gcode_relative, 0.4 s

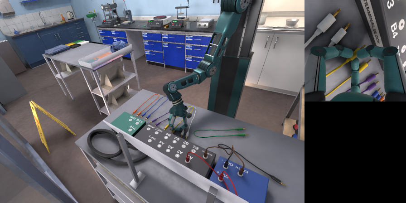R 540 -101 830, 53 3 -85, 47 -84 27, 11, tips 0 -14 136, 11 6 135, -13 7 136. Base. Camera 1043 224 1503, -59 -54 -60, -59 79 -12

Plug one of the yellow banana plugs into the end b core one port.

G91 G1 X-0.6 Y0.4 Z21.1 A0.0 B0.0 C0.0 S9.4
M100 (index) 1.3 0.6 0.4
M100 (middle) -2.5 -0.3 1.2
